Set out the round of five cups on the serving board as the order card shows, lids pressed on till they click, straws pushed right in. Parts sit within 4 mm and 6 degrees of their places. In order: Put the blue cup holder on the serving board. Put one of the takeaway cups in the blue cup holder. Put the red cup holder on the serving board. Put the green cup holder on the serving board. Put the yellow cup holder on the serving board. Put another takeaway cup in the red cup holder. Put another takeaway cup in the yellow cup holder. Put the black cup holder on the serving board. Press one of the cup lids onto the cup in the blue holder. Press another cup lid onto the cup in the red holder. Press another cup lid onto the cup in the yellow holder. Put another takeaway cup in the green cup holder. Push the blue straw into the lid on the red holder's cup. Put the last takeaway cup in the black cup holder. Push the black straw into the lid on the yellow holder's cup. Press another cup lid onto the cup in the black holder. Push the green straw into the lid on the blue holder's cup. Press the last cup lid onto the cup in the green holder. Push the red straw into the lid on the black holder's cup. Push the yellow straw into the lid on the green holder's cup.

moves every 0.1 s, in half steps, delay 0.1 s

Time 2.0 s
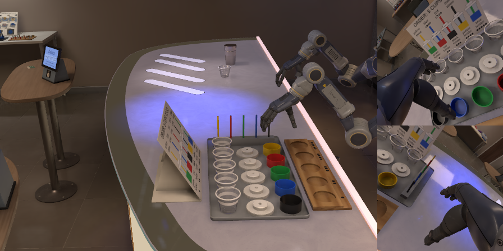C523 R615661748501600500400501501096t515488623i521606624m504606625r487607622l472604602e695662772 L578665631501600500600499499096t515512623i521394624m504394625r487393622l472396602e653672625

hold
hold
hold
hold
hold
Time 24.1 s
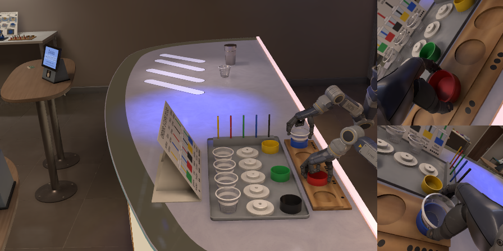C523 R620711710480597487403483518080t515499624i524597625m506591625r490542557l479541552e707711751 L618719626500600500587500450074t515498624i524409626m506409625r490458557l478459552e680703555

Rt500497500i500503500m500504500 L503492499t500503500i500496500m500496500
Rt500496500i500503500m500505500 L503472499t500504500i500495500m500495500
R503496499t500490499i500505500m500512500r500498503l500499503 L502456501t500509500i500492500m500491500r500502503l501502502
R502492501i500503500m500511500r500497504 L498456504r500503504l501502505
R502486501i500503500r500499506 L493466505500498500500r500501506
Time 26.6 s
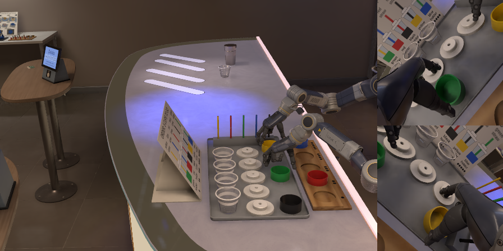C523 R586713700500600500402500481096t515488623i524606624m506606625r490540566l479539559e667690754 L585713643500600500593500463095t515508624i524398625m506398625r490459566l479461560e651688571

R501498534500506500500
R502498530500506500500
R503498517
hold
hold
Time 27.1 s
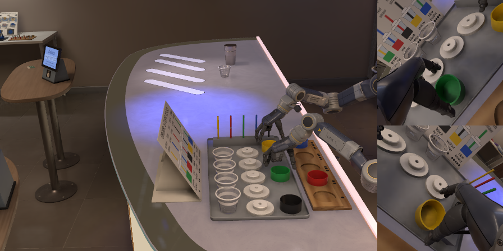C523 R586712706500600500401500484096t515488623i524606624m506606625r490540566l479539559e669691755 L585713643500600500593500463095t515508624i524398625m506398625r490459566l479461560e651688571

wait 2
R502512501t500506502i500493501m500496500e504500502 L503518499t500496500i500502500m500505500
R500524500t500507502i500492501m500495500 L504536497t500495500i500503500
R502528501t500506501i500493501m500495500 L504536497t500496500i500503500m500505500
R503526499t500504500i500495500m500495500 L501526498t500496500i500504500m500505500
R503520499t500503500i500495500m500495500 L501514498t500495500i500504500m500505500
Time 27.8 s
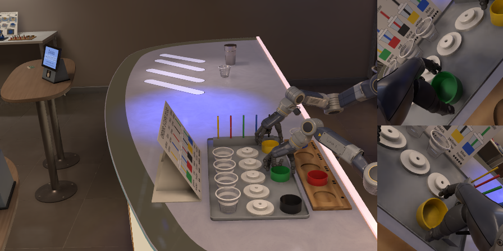C523 R586718706500600500401500485089t515495625i524597626m506601625r490540566l479539559e671693755 L585719642500600500593500463085t515503625i524402626m506404625r490459566l479461560e653692571

R501514498t500504500i500496500m500495500 L503506499i500504500m500505500
Rt500504500i500496500m500495500 Lt500496500i500503500m500505500
R503502499t500504500i500495500m500495500 Lt500496500i500503500m500505500
Rt500503500m500495500 Lt499500500i500503500m501500500
Rt500504500i499500500m500495500 L501494498i500503500m500499500
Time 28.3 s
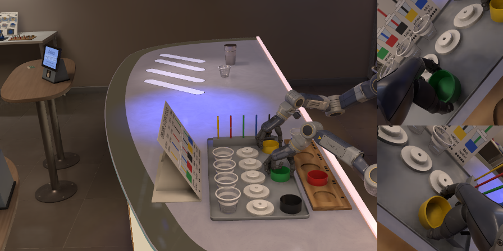C523 R586721706500600500401500484076t515500625i524590625m506593625r490540566l479539559e672694754 L585721642500600500593500463074t516498624i524408626m506409625r490459566l479461560e654693571

Rt500499500i500501500m500495500 L504474497i500503500e491484495
Rm500495500 L508452493i500503500e487476491
Rt500504500i500498500m500499500 L516444481t500497500i500499500m500501500e495480484
R503494499t500510500i500496500m500499499r500500497l500500498 L525450468t501492501i500501500m500504500r500500498l500499498e506488476
R505470496 L536462451i500502500r500500497l501500497e520498465
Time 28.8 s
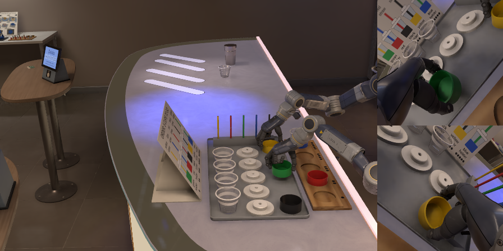C523 R586720706500600500401500484074t515501624i524590625m506589625r490540566l479539559e672694754 L587711640500600500593500463074t515498624i524409626m506409625r490459565l479461560e653688568

R508444488i500495500m500496499r500500497l501500497 L544474440i500504500m500504500l501500497e533508456
R519442472m500495500r500500497 L551486432t500494500r499500497l501500497e546516454
R530456455r500500497l501501498 L555494427r499500497e556520452
R539478437r500500497l500500498 L557498428l500500498e561522455
R549496426 L555500427r500499497l500499498e566522459
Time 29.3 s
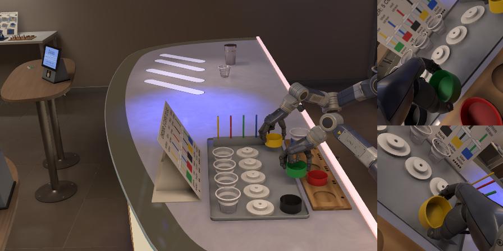C523 R590709699500600500401500485072t515502624i524589625m506589625r490540561l479540555e667690754 L600706622499600500593501463073t515497625i524410625m506410625r490459561l479461555e667693555

R558508431t501508501r500501498l500500498 L554500429e569522466
R566512441 L554502429501498498500e573522472
R576514456 L552510434r500499499l500499499e576524478
R583512473r500501499l500501499 L545520442
R579510491e530522507 L531528462498500499500
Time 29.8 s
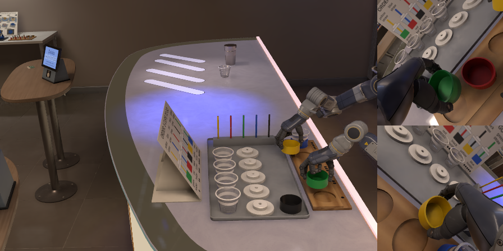C523 R608712683499600500401500485072t515502625i524589625m506589625r490541559l479540553e669696750 L614708603499600501593501464073t515497625i524410625m506410625r490458558l478459553e689701548

R565508500e530516511 L517530480
R537504503r499501499 L508520493
hold
R502500501 L500500500
hold
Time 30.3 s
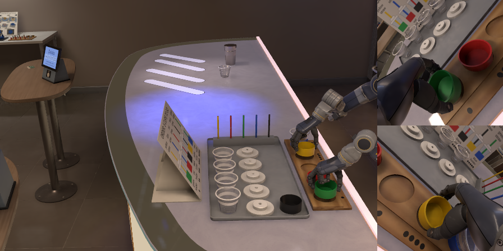C523 R619713682500600500401500485072t515502625i524589625m506589625r490542557l478541552e673698751 L618713598500600500593500464073t515497625i524410625m506410625r490458558l478459553e695704549

hold
hold
R503500504 L504498502
hold
hold
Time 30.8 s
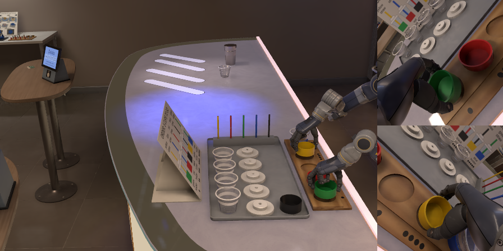C523 R619713683500600500401500484072t515502625i524589625m506589625r490542557l478541552e673698751 L618713598500600500593500464073t515497625i524410625m506410625r490458558l478459553e695704549

hold
R500510500 L501510503492500498500
R499520502 L500518504486500497500
R499520502499500502500 L501518503
R502516501 L504516502
R502512501 L504514500
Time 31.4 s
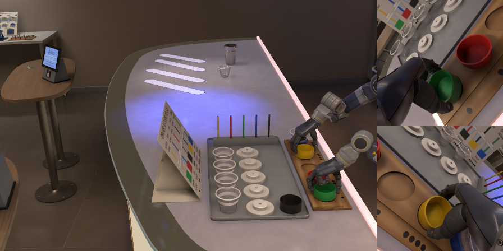C523 R619717683500600500401500484072t515502625i524589625m506589625r490542557l478541552e676701751 L617717599501600494593496464073t515497625i524410625m506410625r490458558l478459553e694704550

R503510499 L503508499
L502504501
hold
hold
R502500501t501506500i499497500m500497500 Lt499495500i499502500m500502500
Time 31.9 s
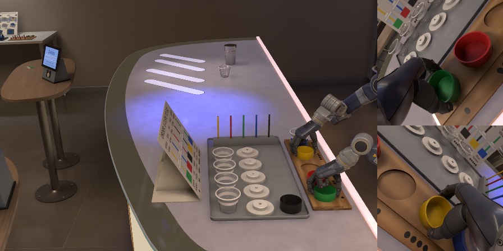C523 R619719683499600500401499484072t515502624i524589625m506589625r490542557l478541552e677701751 L618719599501600494593497464073t515498624i524410625m506410625r490458558l478459553e695705550

R502498501t500502500i500499500m500499500 L502498501t500498500i500501500m500501500
Rt500499500i500501500m500501500 L502496501t500501500i500499500m500499500
R503492499t500498500i500502500m500502500 L502492501t500502500i500498500m500498500
R503472499t500497500i500504500m500504500 L502472501t500503500i500496500m500496500
R500456500t500496500i500505500m500505500 L499454502t500504500i500495500m500495500
R480454499t500489499i500513500m500513500r500499504l500499503e460470500 L480454503499498502500t500511499i500488499m500488500r500500502l500502502
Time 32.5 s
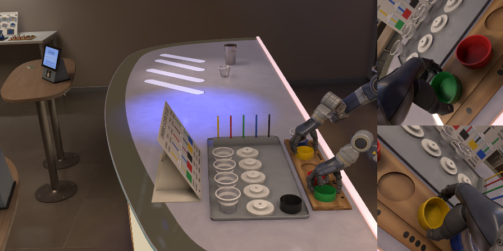C523 R619713683499600500401499484081t515498624i524594625m506593625r490542557l478541552e673699751 L617713599501600494593497464081t515502624i524405625m506405625r490458558l478459553e691702549

R457462496497502501500i500512499m500513500l500499504e457468496 L458462508503494504500t501510499i500489499m500488500r500500504l500501504
R431472494495504504500l500499502e459474488 L433472513507488504500r500501504
R412482491495506506500r500500502l500500502e460478482 L413482516507486504500r500500503l500500503
R406488490495506506500i500503499r500500502l500500503e461478480 L405488519506486505500t500501500r500500502
R404490489495504506500e463478476 L403492518507484508500r500500502l500500502
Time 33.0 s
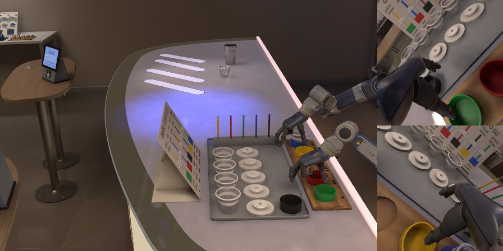C523 R599707680497600496401496488096t515488623i524603625m506606625r490541562l478540557e662691747 L597706603499600499596501473096t515512623i524394624m506394625r490458563l478460557e673694550

R404492489495504506500r500500502l501500502e464478475 L406492517509484509500r500500502l501500501
R404492489494506508500r500500502e463478472 L406492517507484508500l501500501
R404492489494506508500e463478468 L403492518507484508500r500501501
R402492490494506508500r500500501l500499501e463476463 L403492518507484508500r500501501l500501501
R402492490494506508500r500499501e464472461 L403494518507484508500
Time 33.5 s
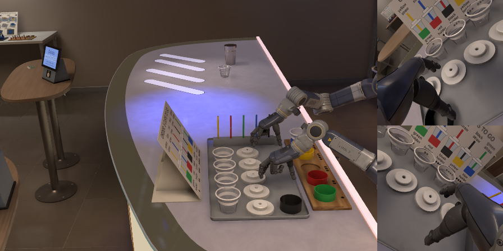C523 R571704677491599491401491493096t515488623i524605624m506606625r490541565l478539559e651684739 L570704608493600505599508489096t515512623i524394624m506394625r490459565l479461559e658687559

R403494491494506508500e464470457 L403494518507484508500
R403494491494506508500e461468449 L404492516507484508500
R403494491495506509500l501500500e462466442 L406492517507484508500
R403492491495506509500e464462434 L406492517506484510500
R408492491496506507500e466454426 L409492516506484510500
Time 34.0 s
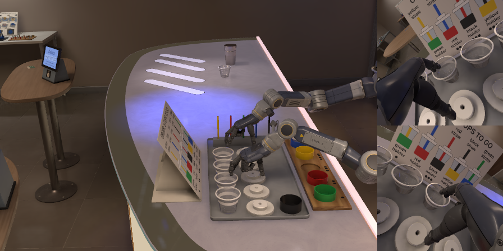C523 R543703673486598486401486499096t515488623i524605624m506606625r490540566l479539560e641674724 L542703613486598511599514504096t515512623i524394624m506394625r490459566l478461560e644677574

R423494492496504507500 L421494514505488507500
R440494494496504507500 L441496510504490506500
R469496500 L471496503502494505500
hold
L504498497
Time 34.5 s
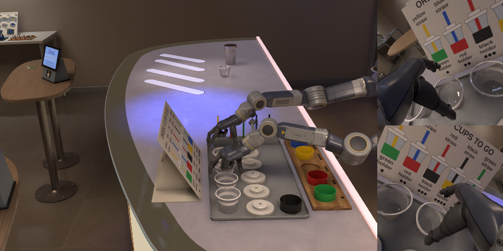C523 R529702672483597484402483502096t515488623i524605624m506606625r490540566l479539560e636666711 L528702616481597514598517512096t515512623i524394624m506394625r490459566l478461560e637669586

hold
hold
hold
hold
R504524500 L504526497500498500500
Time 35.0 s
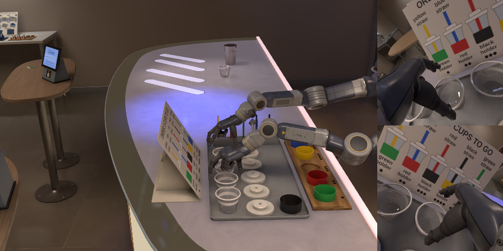C523 R529702672482597484402482502096t515488623i524605624m506606625r490540566l479539560e636666711 L528702616481597513598517512096t515512623i524394624m506394625r490459566l478461560e637669586

R505550503 L504550497
R505552503 L503554499
R504540500 L504540500
R504520500 L506520501
L504502500
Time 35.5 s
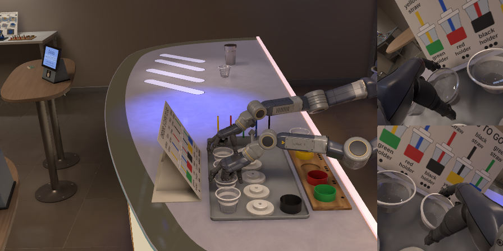C523 R529713672482597484402482502096t515488623i524605624m506606625r490540566l479539560e637671710 L528713615481597513598517513096t515512623i524394624m506394625r490459566l478461560e639674587

hold
L504498500
hold
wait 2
R506496501
hold
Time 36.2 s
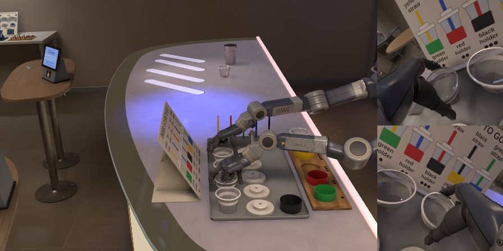C523 R529713672482597484402482502096t515488623i524605624m506606625r490540566l479539560e637671711 L528713615481597513598517513096t515512623i524394624m506394625r490459566l478461560e639674587

hold
hold
R504500500t500504501i500495501m500495500 Lt500494501i500504501m500504500
Rt500511501i500488501m500488500 L504500500t500486501i500512501m500512500
Rt500509501i500492501m500488500 Lt500492502i500506501m500512500
Rt500500501i500504499m500488500 Lt500499501i499501501m500512500
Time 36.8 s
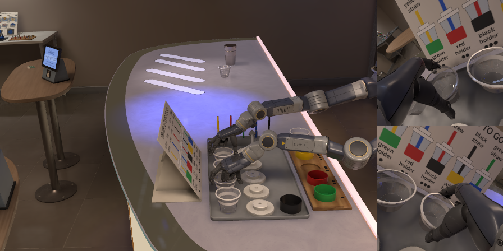C523 R529713672482597484402482502086t515495624i524598626m506595625r490540566l479539560e637672711 L528713615481597513598517513096t515510622i525396624m506403625r490459566l478461560e639674587

Rt500499501i500505500 Lt500496503i499506502m500499500
R504498500t500507501i499495501m500501500l500500499 Lt500491503i499510502m500499500r500500498l501499498
Rt500514501m500501500r500500497l500500497 Lr500500497
R504492500t500512501l501500497 L504494500i500506501m500502500r500500497l501500497
R509466500t500507500i500495500m500499500r500500497 L508466502t499495501r500500497l500500498
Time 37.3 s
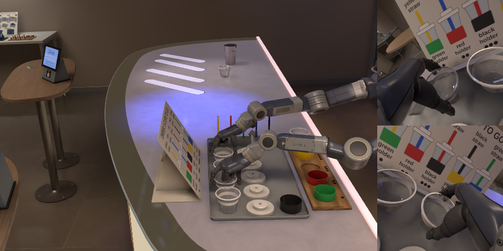C523 R529713672482597485402482502081t515500625i524600626m506593625r490540563l479539557e637671711 L528713615481597513598517513089t515505625i524399625m506404625r490459563l479460557e639674587

R519438503t500503501i500494501m500498500r500500497l501501497 L517436502i500506501r500500497l500500498e497478483
R544434507 L540430505500502500500r500500497l500500498e508490462
R570446509501500498500m500499500r500500497l500500498 L568444508
R591466511t501505500r500501498l500501498e526528572 L591468511500504500500t501497501r500499498l500499498
R606484512e534536574 L606484512
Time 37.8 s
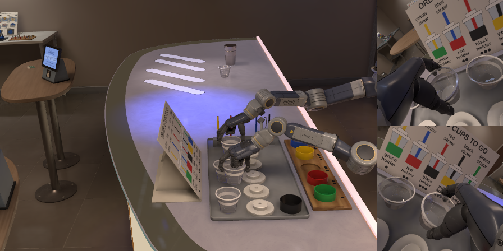C523 R543699674482597485402482502081t515499625i524599625m506592625r490540559l479540554e641674726 L541699617480597513598518511088t514505625i524400625m506405625r490459559l479460554e643677575

R613498513e542544567 L613496513501504498500
R613502513r500501499l500501499e543542556 L613502515501506498500t501495501r499499499l500499499
R613502513 L613504515
R612502514 L613502513499504497500e541536472
R613502513 L613502513499506497500t500495500i499507501m500502500e541532476
